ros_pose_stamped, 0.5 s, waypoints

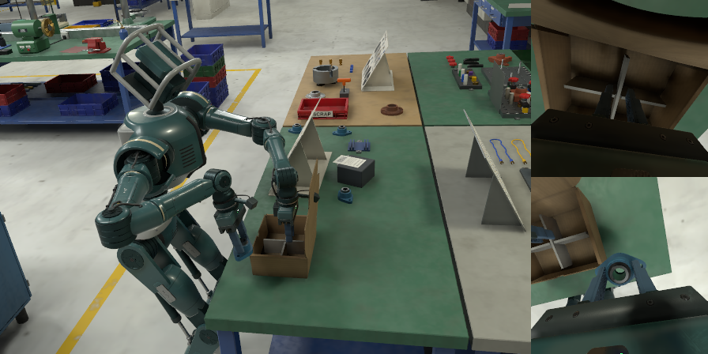R 349 -305 152, 24 -3 -97, -5 -100 1, 45. L 460 -140 73, 0 0 -100, -2 -100 0, 24. Base. Camera 702 -1466 986, -20 87 -46, 98 18 -8
right_pose: {position: {x: 0.3492, y: -0.3048, z: 0.1519}, orientation: {x: 0.992, y: -0.026, z: 0.120, w: 0.009}}
right_gripper: {position: 0.0445}
left_pose: {position: {x: 0.4603, y: -0.1397, z: 0.0726}, orientation: {x: -1.000, y: 0.009, z: -0.001, w: 0.000}}
left_gripper: {position: 0.0238}
base: {forward: 0.0000, left: 0.0000, turn_left: 0.000}

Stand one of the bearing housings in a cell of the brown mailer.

right_pose: {position: {x: 0.3496, y: -0.3051, z: 0.1534}, orientation: {x: 0.992, y: -0.026, z: 0.121, w: 0.010}}
right_gripper: {position: 0.0347}
left_pose: {position: {x: 0.4450, y: -0.1121, z: 0.1226}, orientation: {x: -1.000, y: 0.007, z: 0.001, w: 0.001}}
left_gripper: {position: 0.0261}
base: {forward: 0.0000, left: 0.0002, turn_left: 0.001}
